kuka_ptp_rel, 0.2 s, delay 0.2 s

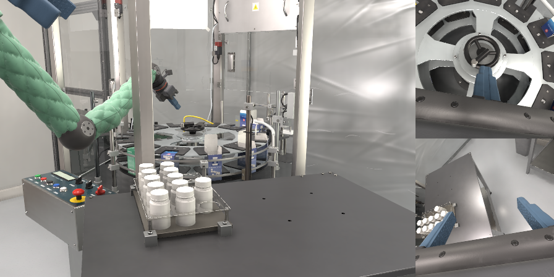R joints 4 48 16 143 -124 87 29, 585 -386 468, 72 23 -66, 17 -97 -15, 110. L joints 29 14 61 88 -1 -75 154, 639 926 187, 51 44 -74, 65 -76 0, 0. Torso joints 941. Camera 737 -814 422, 2 98 -22, 100 -2 0

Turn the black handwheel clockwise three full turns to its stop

R: PTP_REL {A1 -0.15, A2 -0.03, A3 0.15, A4 0.08, A5 0.01, A6 -0.02, A7 -0.03}
L: PTP_REL {A1 -0.24, A2 0.37, A3 -0.04, A4 -4.31, A5 0.35, A6 4.11, A7 0.22}
L: GRIP(0.1)
